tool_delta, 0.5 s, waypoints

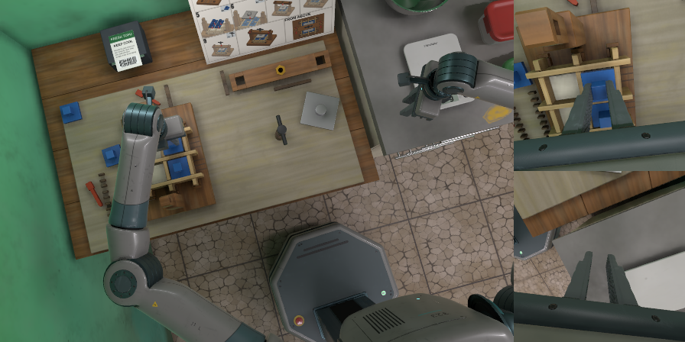R 412 1034 279, 0 100 0, 26 0 97, 24. L -242 1077 188, 0 100 0, 97 0 25, 23. Base. Camera 1199, 0 100 10, 100 0 0

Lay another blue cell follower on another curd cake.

R500500500499500500500 L500501507500501499477 B500500500
